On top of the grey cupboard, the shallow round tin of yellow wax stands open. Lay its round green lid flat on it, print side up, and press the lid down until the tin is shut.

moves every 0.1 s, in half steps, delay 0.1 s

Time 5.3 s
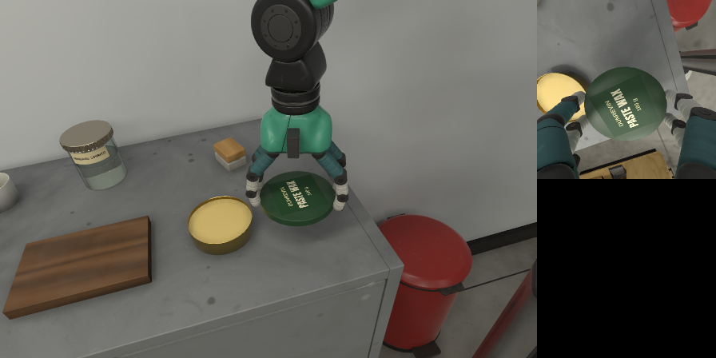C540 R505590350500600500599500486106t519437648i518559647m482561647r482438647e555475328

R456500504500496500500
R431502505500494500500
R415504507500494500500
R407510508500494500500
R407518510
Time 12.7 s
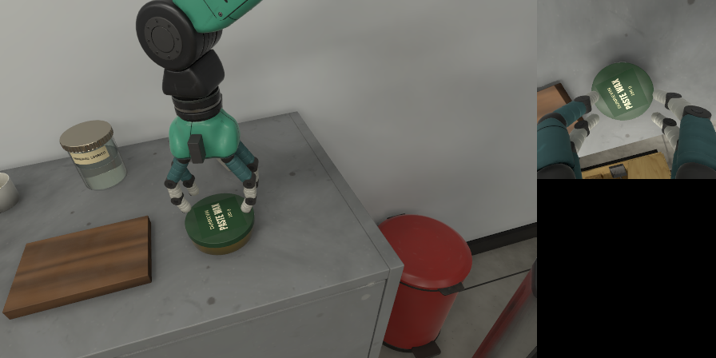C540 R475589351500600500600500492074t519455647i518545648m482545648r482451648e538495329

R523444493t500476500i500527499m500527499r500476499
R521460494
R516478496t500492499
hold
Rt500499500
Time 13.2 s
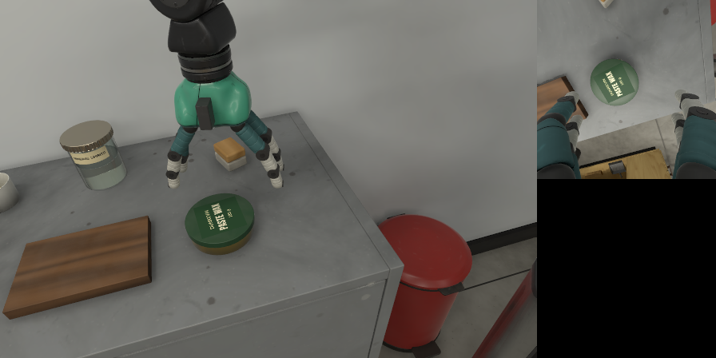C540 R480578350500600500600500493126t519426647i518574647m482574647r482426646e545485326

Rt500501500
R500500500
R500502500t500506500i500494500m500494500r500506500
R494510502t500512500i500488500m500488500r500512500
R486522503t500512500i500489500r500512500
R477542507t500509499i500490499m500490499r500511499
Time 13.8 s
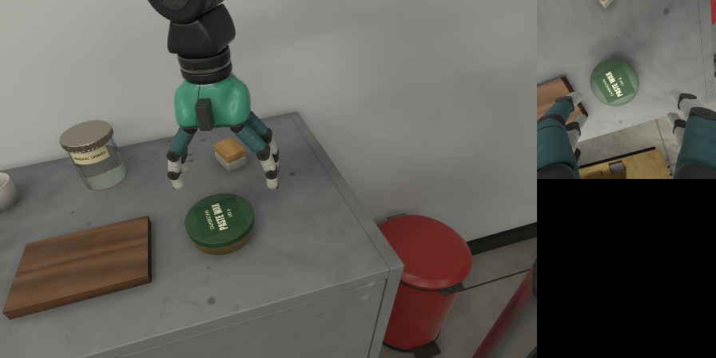C540 R479579350500600500600500493114t519435647i518565647m482565647r482435647e545485326

R471558509t500506500i500489500m500490500r500511500
R473566508t500505500i500489500m500489500r500512500
R477562507t500505500i500488500m500489500r500512500
R486550503t500506500i500490500m500490500r500505500
R496534501t500507500i500496500m500496500r500505500
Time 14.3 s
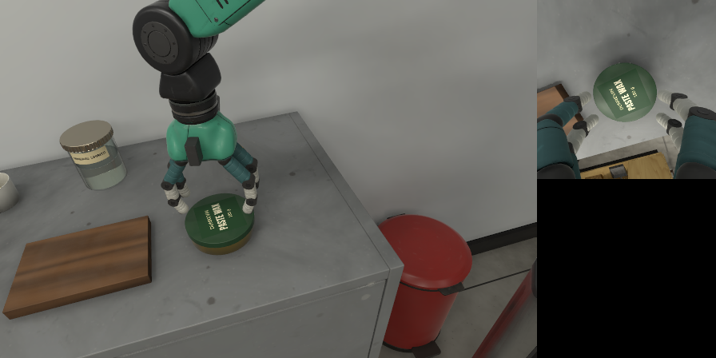C540 R473593352500600500600500493087t519445647i518549647m482550647r482452647e537496329

R500524500t500508500i500497500m500496500
R500524500t500501501i500494500m500494500r500507500
R500526500t500512500i500475497m500475497r500525497
R500528500t500503500i500500499m500499500r500501500
R500530500i500505500m500504500r500494500
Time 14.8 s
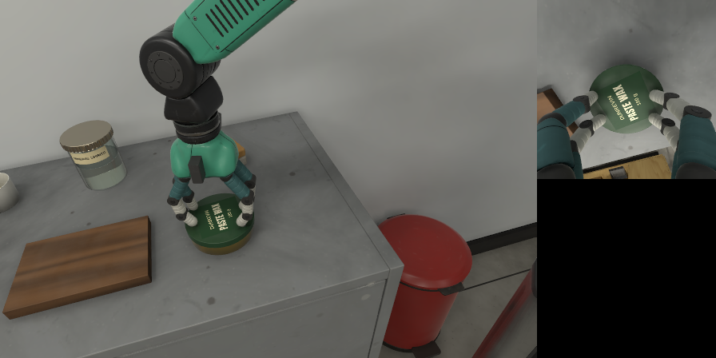C540 R473600352500600500600500493062t519456647i518534646m482536646r482467646e535501329

R500540500i500514501m500511501r500487501
R503548501i500514501m500512501r500488501
R504558500i500515502m500512502r500487501
R504566500i500517502m500513502r500485501
R504572500t500497500i500518502m500514502r500483501
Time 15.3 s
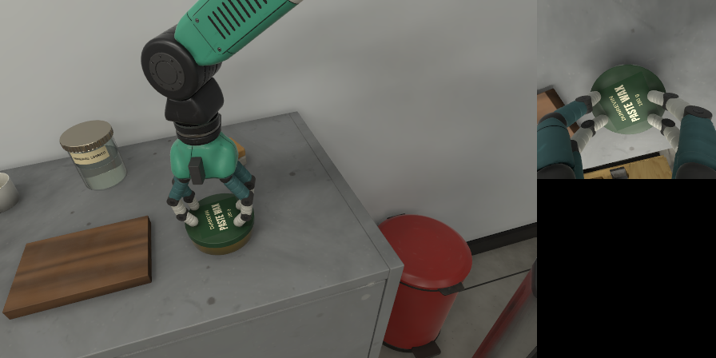C540 R472600352499600500600501493062t519458646i518536645m482538644r482465645e535502330

R504574500t500496500i500520502m500516503r500481501
R493506503499500498500t500501500i500516503m500511503r500485502
Rm500511504r500484502
Rt500503501i500510502m500506502r500488502
Rt500502500i500497501m500496501r500493501
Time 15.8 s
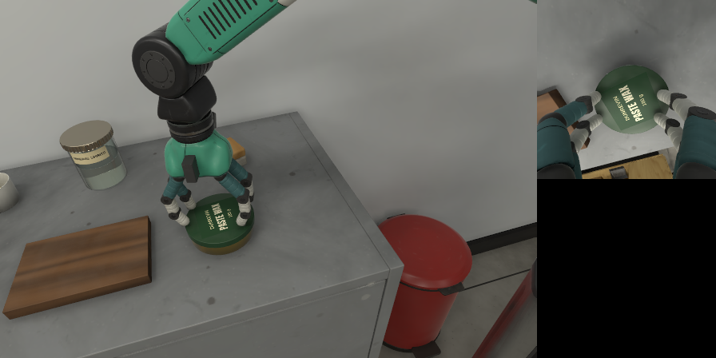C540 R471599352500600500600500493075t519459646i518550647m482548647r482455647e534502330

R502512499501500502500t500501500i500494500m500495500r500504500
R500510500i500492500m500495500r500510499
R498506501i500490500m500494500r500510499
R498504501i500489499m500494500r500509499
R498502501i500489499m500492500r500510499
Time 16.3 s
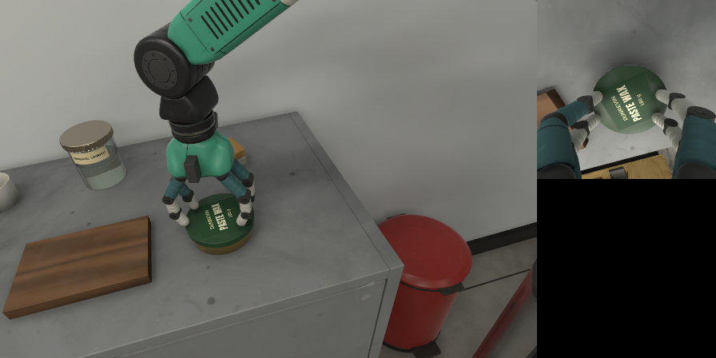C540 R471599352501600500600499493071t519460646i518547647m482545647r482453647e534502330

Ri500490499m500491499r500511499
R500500500t500496500i500502500m500495499r500508499
R506494498i500506500m500496500
R510484498501500504500t500498500i500505500m500498500
R508484499t500488500i500514500m500513500r500486500
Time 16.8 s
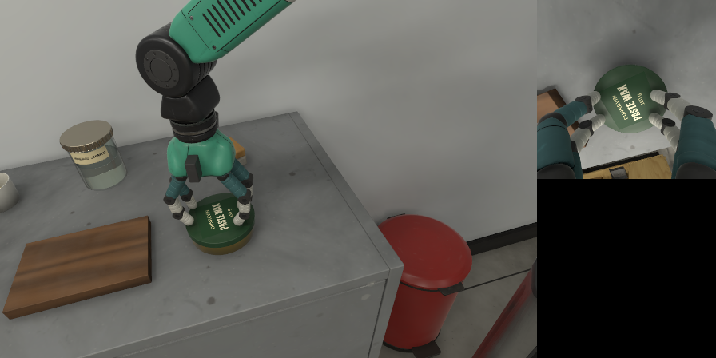C540 R472599352499600500600501493069t519457646i518542646m482540646r482461646e535501329

R504490499t500477500i500524500m500526500r500473501
Rt500474501i500529500m500532500r500468501
Rt500482500
Rt500491500r500490499
Rt500495499
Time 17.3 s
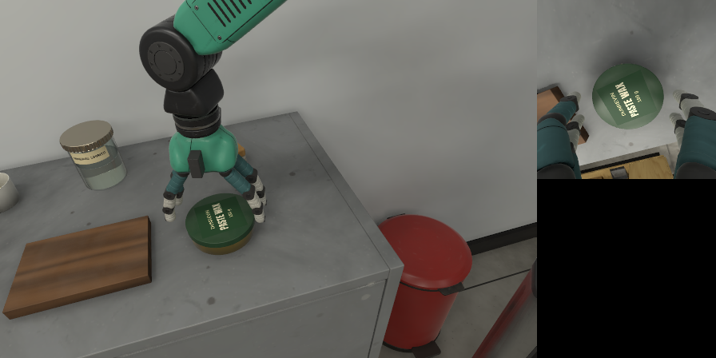C540 R473597352498600501600502493126t519429647i518573647m482573647r482427647e536498329

Rt500498499
hold
hold
hold
R500510500
R500520500
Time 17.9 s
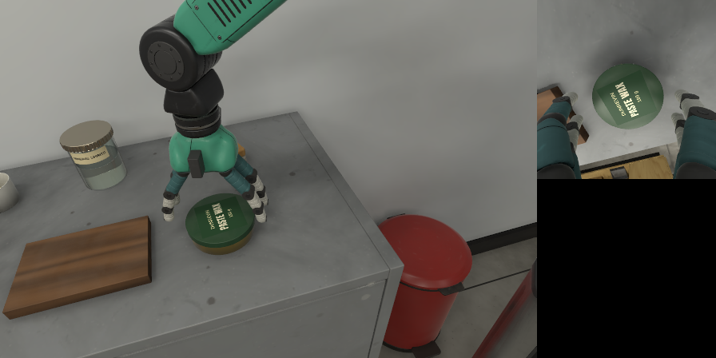C540 R473597352498600501600502493126t519426646i518574647m482574647r482426647e536498329

R500526500
R498526501
R498518501
hold
hold
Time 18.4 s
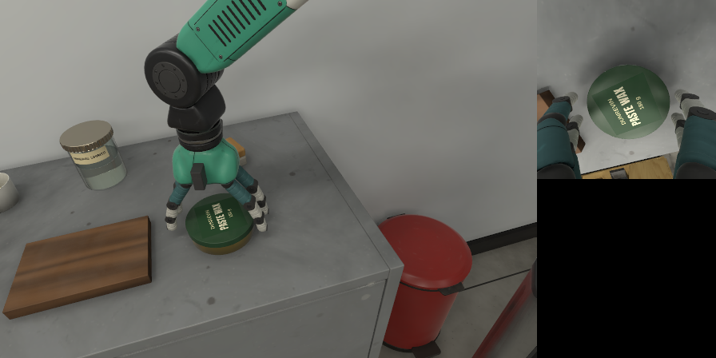C540 R472602352498600501600502493126t519426646i518574647m482574647r482426647e535501329

Rt500508500i500491500m500492500r500508500
Rt500513500i500488500m500488500r500512500
Rt500512500i500489500m500489500r500511500
Ri500501500m500497500r500503500
Rt500495501i500501501m500502501r500497501
hold
Rt500499500i500496500m500498500r500501500
